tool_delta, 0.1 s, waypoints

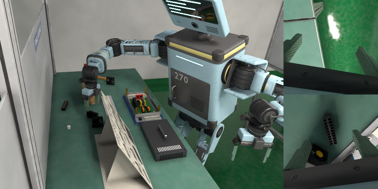R -246 718 1203, 1 100 0, 42 0 91, 83. L 446 622 707, 0 100 -1, 100 0 -3, 110. Base. Camera 806, 3 46 89, 100 -6 0

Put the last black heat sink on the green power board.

R501501501500500500500 L499500500 B500501500
